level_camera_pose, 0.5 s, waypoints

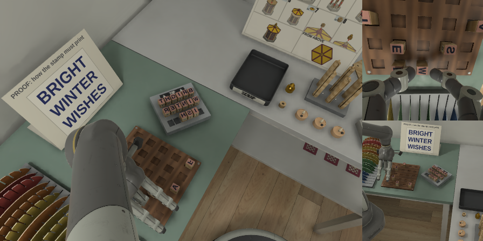R -109 705 172, 6 100 -4, 86 -7 -51, 25, tips 0 -25 176, 30 125 157, 0 23 178, -30 125 157. Camera 749, 4 87 49, 100 -5 0
R473676293506600496586493449025t500500500i500500500m500500500r500500500

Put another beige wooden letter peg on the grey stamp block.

R473679293506600496586493449014t500507497i500498502m500489497r500498502
